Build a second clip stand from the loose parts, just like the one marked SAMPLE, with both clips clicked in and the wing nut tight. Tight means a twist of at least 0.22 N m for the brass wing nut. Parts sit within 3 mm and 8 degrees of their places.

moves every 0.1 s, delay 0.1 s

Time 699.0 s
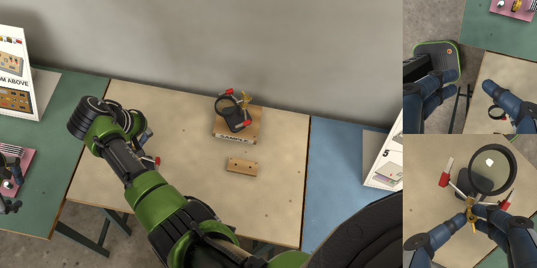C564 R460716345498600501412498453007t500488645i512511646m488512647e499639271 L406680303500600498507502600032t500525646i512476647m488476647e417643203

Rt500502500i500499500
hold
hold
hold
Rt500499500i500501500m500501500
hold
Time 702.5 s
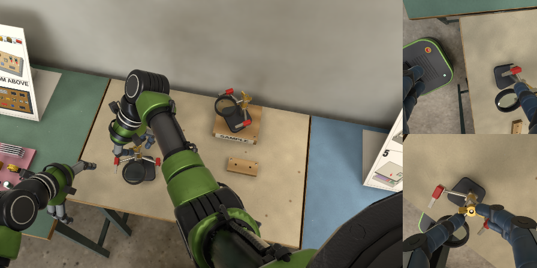C564 R460714343500600501576500565021t500485645i512516648m488531646e507638277 L431710312510598516541481589120t500569645i512432646m488432647e411643202

R502497501511433502500t500499500i500497498 L519544506507509498500
R501494501513431500500i500499499 L510530502
R501490500514430498500 L508515500502502499500
R500488500512430495500 L508505498
R499488501509431492500 L507501498
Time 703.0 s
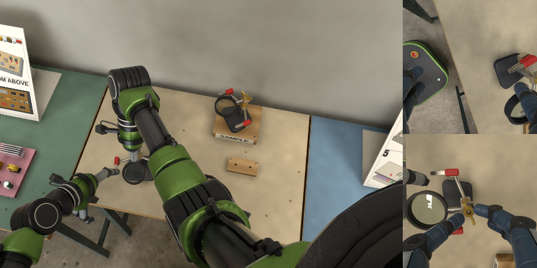C564 R461712345491598515486484598021t500484645i512513646m488531646e504637279 L439725314514597522550474582120t500569645i512432646m488432647e410644208

R498489502505431488500i500501500 L505500499
R497491503502430486500
R496495503498429486500 L501500501
R496498502496429486500
R496500501495428488500
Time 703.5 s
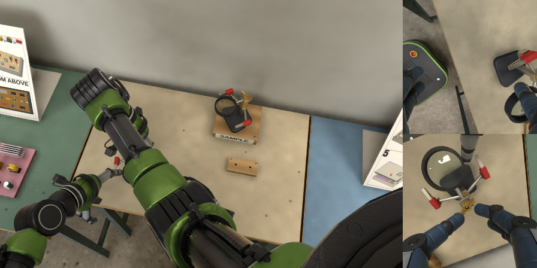C564 R460709346493599509406490534021t500484645i512514646m488531646e498636277 L440725314514596522551474582120t500569645i512432646m488432647e409644208

R497501499495428491500
R497505498496429494500
R498508497499429497500
R498512497501430499500
R499513497502437500500
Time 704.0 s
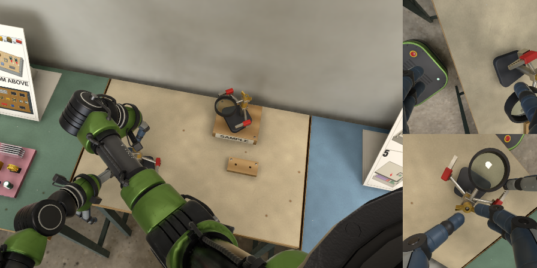C564 R458711345500600499426499433021t500484645i512514646m488531646e498639270 L440725314514596522551474582120t500569645i512432646m488432647e409644208

R500510498501477501500
R501505500501523501500
R501502502501556501500
R501500503501568500500
R503500501500570499500
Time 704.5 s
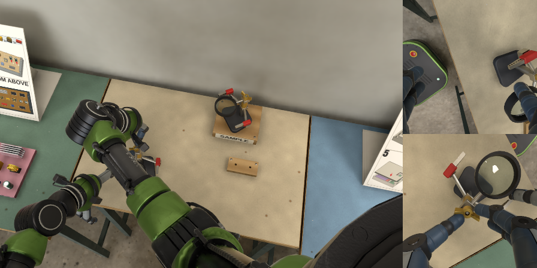C564 R458714346500600500424500435022t500484645i512514646m488531646e500640268 L440725314514596522550474582120t500569646i512432646m488432647e409644208

R505499499500571500500t500501500
R506499498501571502500t500501501i500500501
R506499497503571504500t500502501
R506499496504570507500t500502501
R505499495504570508500t500502500
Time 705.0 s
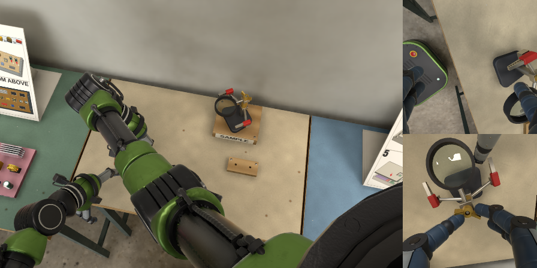C564 R460714346498600503404497526021t500484646i512515647m488531646e493632282 L440725315514596522551474582120t500569646i512432646m488432647e409644208

R504499495501570507500
R502499496496570505500t500499498
R500499497492571502500t500497498
R499499497490571499500t500496498
R499499497491571499500t500496499
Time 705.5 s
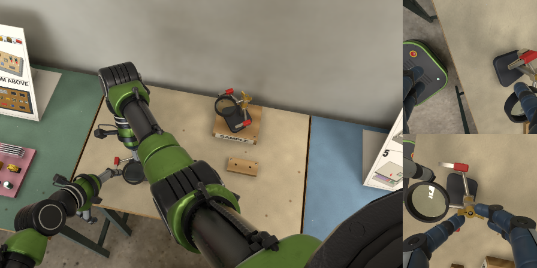C564 R461714345497600506488494599021t500484645i512515647m488531646e499632285 L440725314514596522550474582120t500569646i512432646m488432647e409644208

R499499496494570500500t500497500
R499499495498570501500t500499502
R499498495500563501500t500502503
R500499496501523502500t500507503i500500499
R502499499504478502500t500508502
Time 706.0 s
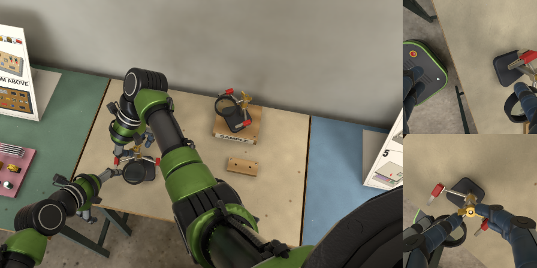C564 R460714343500600500578500563024t500482646i512515647m488531646e507638278 L440725314514596522550474582120t500569646i512432646m488432647e409644208

R503499501508444502500t500504500i500499497
R502497501511433501500t500499498i500498497
R502494500513430500500t500496498i500499500
R501490500514430498500i500500501
R501488500512430495500i500501502
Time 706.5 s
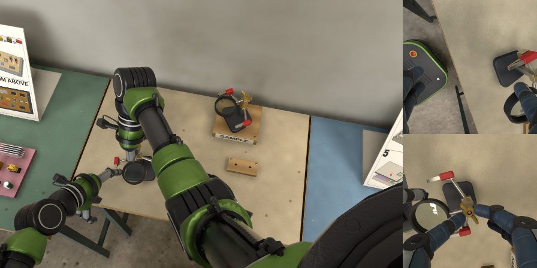C564 R461713345492599513507488599020t500485646i512514645m488531646e504637279 L440725315514596522550474582120t500569646i512432646m488432647e409644208

R499488501509431491500
R498489502505431488500
R497491503501430486500
R496495503498429486500
R496498502496429486500
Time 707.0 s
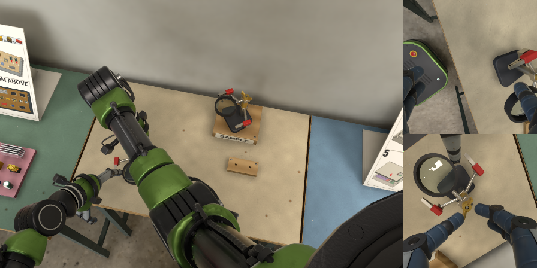C564 R460709346491599512416486552022t500484646i512515647m488531646e499636277 L440725314514596522550474582120t500569646i512432646m488432647e409644208

R496500500495429488500
R497501499495429490500
R498505498496429494500
R498508497499429497500
R498510497500429499500
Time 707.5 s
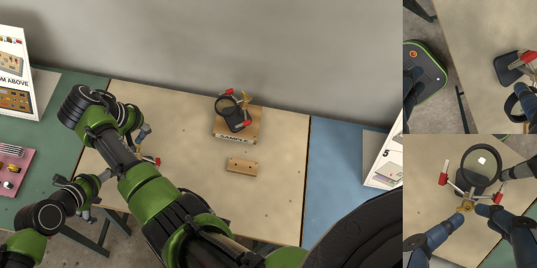C564 R459709346499600500408499460022t500484646i512515647m488531646e497637273 L440725314514596522551474582120t500569646i512432646m488432647e409644208

R499509496501433500500
R499506497502454501500
R500503498502477501500
hold
hold
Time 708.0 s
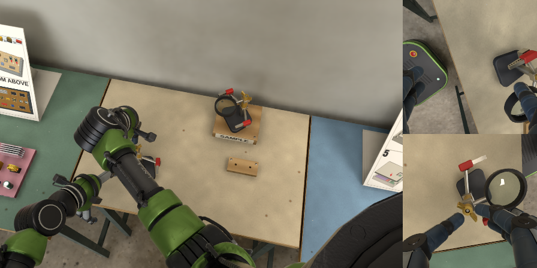C564 R458713345501600500469500405022t500484646i512515647m488531646e506643262 L440725314514596522550474582120t500569646i512432646m488432647e409644208

hold
hold
hold
L502499499
hold
L502500499
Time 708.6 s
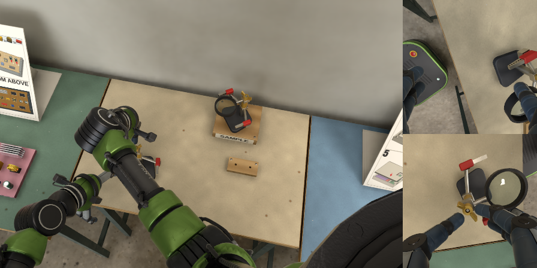C564 R458713345501600500469501405022t500484646i512515647m488531646e506643262 L441725314514596522551474582120t500569646i512432646m488432647e409644208

hold
hold
hold
R502502500500523500500
R504504502500547500500
R504504503500565500500
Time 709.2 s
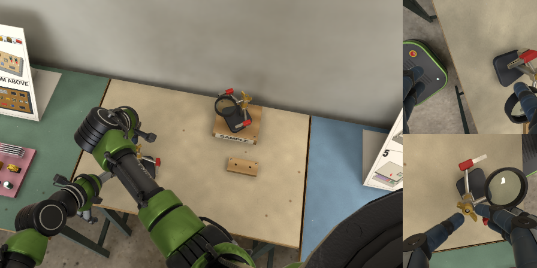C564 R458713345500600500463500407022t500484646i512515647m488531646e505643262 L441725314514596522550474582120t500569646i512432646m488432647e409644208

R504502503500570500500
R504500501500571499500t500501500
R505499500499571499500
R505498499500571501500t500502500
R505498497501570502500
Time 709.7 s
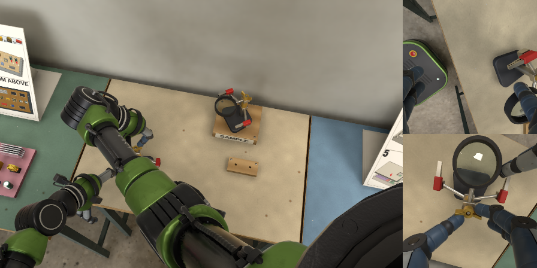C564 R459715346500600500401500484022t500484646i512515647m488531646e494634278 L441726315514596522550474582120t500569646i512432646m488432647e409644208

R505498496503570505500
R505499495505570507500
R505499496502571506500 L501499499
R503499496497571504500t500500499
R501499497493571501500t500498499 Lt500501499
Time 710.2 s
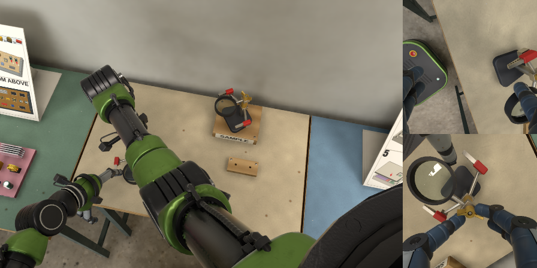C564 R461715345496600508439491579020t500486645i512515647m488531646e496632284 L441725314514596522550474582120t500569646i512432646m488432647e409644208

R500499497491570499500t500497500
R500499497493570499500t500497500i500499500
R500499496496571500500t500497501 Lt500501500
R499499495499571501500t500499501
R499499495500563502500t500501501
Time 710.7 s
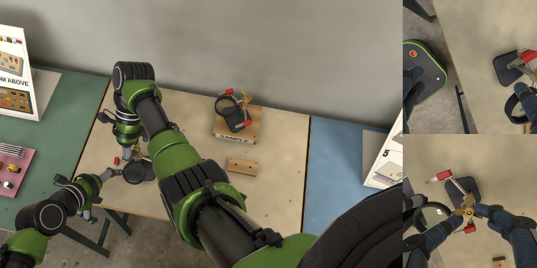C564 R461715345500600501530499595023t500483645i512514647m488531646e503634285 L441725315514596522550474582120t500569645i512432646m488432647e409644208

R500499496500523502500t500503501
R502499499502478502500
R503498501506444501500t500501499
R502497501510432501500t500500499i500499499
R501494501512430500500
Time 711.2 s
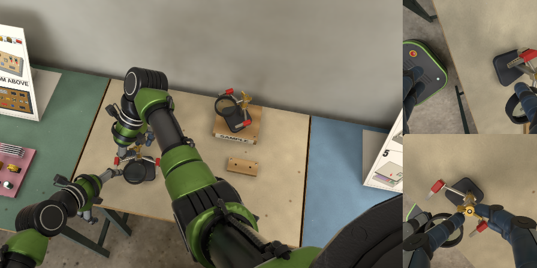C564 R461714344498600503557498582021t500485646i512515647m488531646e506637280 L441725314514596522550474582120t500570645i512432646m488432647e409644208

R501491500513430499500
R501488500512431496500i500501500
R500488501510431493500
R498489502505430489500
R497492502500429487500
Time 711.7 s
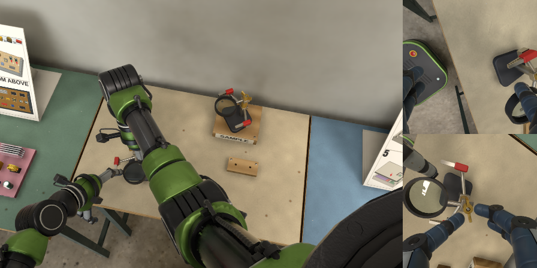C564 R461711345490598515466482592021t500484645i512514646m488531646e502637278 L441725314514596522550474582120t500570645i512432646m488432647e409644208

R496495502496429486500 Lt500499500
R496498502495429487500
R496499501495429489500
R497501499496429492500
R498504497498429495500
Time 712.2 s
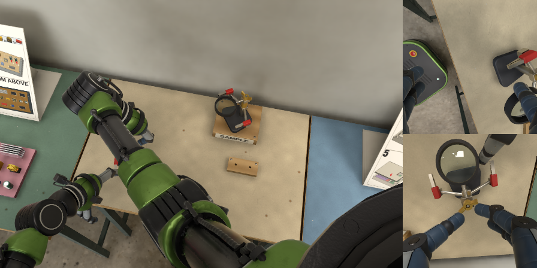C564 R460709346497600503400496502021t500484645i512515646m488531646e495635277 L441725315514596522550474582119t500568645i512432646m488432647e409644208

R498508496499429498500 Lt500501500
R499512496500429499500
R499513497501437500500
R500510498502477501500
R501506500502523501500
